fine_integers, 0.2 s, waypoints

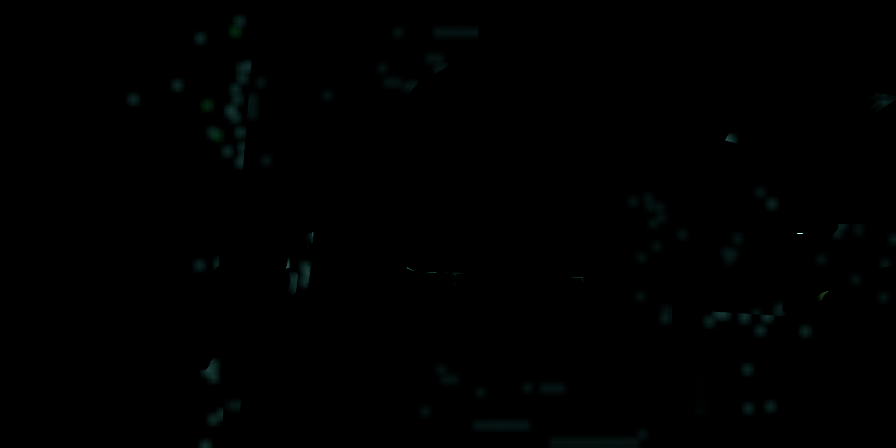R 440 90 1315, 0 0 -100, 0 100 0, 152, tips 0 -92 177, 15 90 178, -15 90 178. L 639 634 1266, 73 22 -64, 29 -96 -1, 152, tips 0 92 177, 15 -91 178, -15 -91 178. Camera 479 878 2021, -3 -39 -92, -100 -2 4
44047,8960,131535,8,31408,-4,15230,0,-9175,17672,1517,9012,17824,-1517,9012,17824,63902,63413,126572,-27100,-3902,-12589,15230,0,9218,17650,1517,-9061,17801,-1517,-9061,17801

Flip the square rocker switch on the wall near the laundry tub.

44107,8945,131515,11,31420,4,15230,0,-9174,17672,1517,9011,17824,-1517,9012,17824,64262,63422,126541,-27106,-4172,-12467,15230,0,9205,17655,1517,-9064,17799,-1517,-9064,17799
